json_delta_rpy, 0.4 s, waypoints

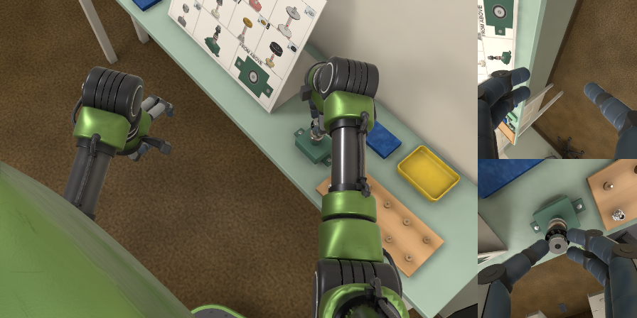R 578 25 1002, -1 0 -100, -69 -72 1, 18, tips 0 -17 145, 12 19 146, -12 17 147. L 393 298 1046, 57 7 -82, -82 10 -56, 60, tips 0 39 146, 12 -38 146, -12 -38 146. Base. Camera 71 -118 1867, 36 26 -89, 48 -88 -6

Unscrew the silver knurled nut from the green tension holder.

{"right": {"position": {"x": 1.2, "y": 0.4, "z": 0.0}, "rotation": {"roll": 0.1, "pitch": -0.4, "yaw": 11.2}, "grip": 0.12, "thumb": {"thumb_x": 0.0, "thumb_y": -0.2, "thumb_z": -0.5}, "index": {"index_x": 0.0, "index_y": -4.9, "index_z": 0.0}, "middle": {"middle_x": 0.0, "middle_y": -4.6, "middle_z": 0.0}}, "left": {"position": {"x": 0.2, "y": 0.1, "z": -0.2}, "grip": 0.48, "thumb": {"thumb_x": 0.0, "thumb_y": 0.5, "thumb_z": 0.0}, "index": {"index_x": 0.0, "index_y": -1.8, "index_z": 0.4}, "middle": {"middle_x": 0.0, "middle_y": -1.8, "middle_z": 0.4}}, "base": {"forward": 0.4, "left": 0.1, "turn_left": 0.0}}
